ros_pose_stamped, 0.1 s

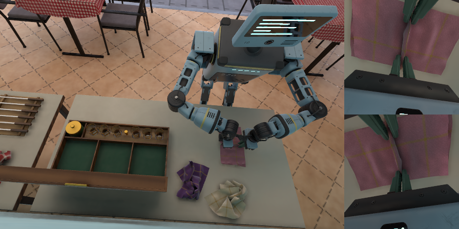R 510 -61 16, 1 17 -99, 100 0 1, 5. L 508 37 15, 0 -17 -99, -100 0 0, 9. Base. Camera 917 -418 1022, -50 3 -86, -5 100 6
right_pose: {position: {x: 0.5105, y: -0.0606, z: 0.0165}, orientation: {x: -0.705, y: -0.704, z: -0.062, w: 0.056}}
right_gripper: {position: 0.0050}
left_pose: {position: {x: 0.5081, y: 0.0366, z: 0.0153}, orientation: {x: 0.703, y: -0.706, z: 0.061, w: 0.058}}
left_gripper: {position: 0.0091}
base: {forward: 0.0000, left: 0.0000, turn_left: 0.000}

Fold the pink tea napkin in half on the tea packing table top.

right_pose: {position: {x: 0.5094, y: -0.0625, z: 0.0115}, orientation: {x: -0.706, y: -0.704, z: -0.058, w: 0.055}}
right_gripper: {position: 0.0080}
left_pose: {position: {x: 0.5081, y: 0.0378, z: 0.0112}, orientation: {x: 0.703, y: -0.706, z: 0.058, w: 0.055}}
left_gripper: {position: 0.0070}
base: {forward: -0.0001, left: 0.0000, turn_left: 0.000}
